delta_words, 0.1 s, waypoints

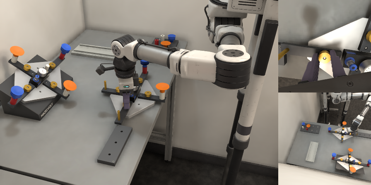R -51 674 929, 0 100 0, -10 0 99, 25. Base. Camera 1573, 0 56 83, 100 1 0

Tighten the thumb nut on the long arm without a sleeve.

R right 0 cw 1 open 11 B500500500
